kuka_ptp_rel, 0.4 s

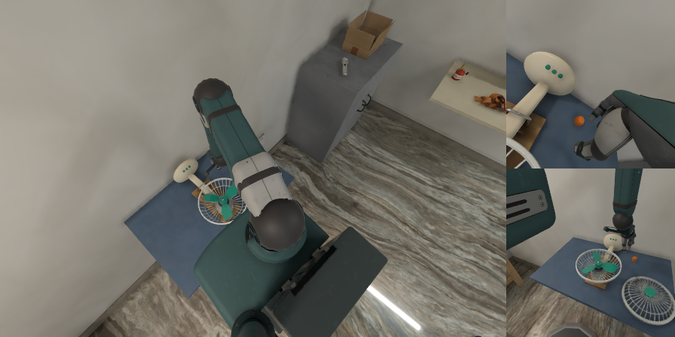R joints 15 74 103 -34 -6, 552 -118 142, -1 -7 -100, 99 -17 0, 28, tips 15 17 124, 15 76 126, 6 43 74. Torso joints 961. Base. Camera -10 128 1097, 38 -34 -86, -66 -75 0

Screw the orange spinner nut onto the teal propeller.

PTP_REL {A1 1.82, A2 12.44, A3 -24.53, A4 12.34, A5 5.44}
GRIP(27.7)
